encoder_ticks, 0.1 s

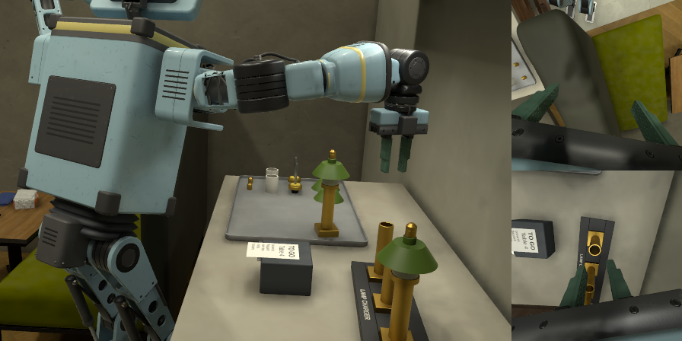R joints 94 129 -72 94 -81 96 -80, 100 -720 1095, 0 0 -100, 73 -68 0, 30. L joints 3 139 37 119 138 -79 46, 353 249 1213, 0 0 -100, 0 100 0, 110. Torso joints 472. Base. Camera -955 -1035 1382, 81 51 -28, 54 -84 4
3117,3512,1227,3117,1126,3143,1136,30,2084,3631,2464,3400,3615,1155,2577,110,472,0,0,2048

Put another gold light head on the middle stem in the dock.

3113,3461,1241,3158,1128,3142,1177,27,2083,3631,2464,3401,3615,1156,2577,110,472,0,0,2048
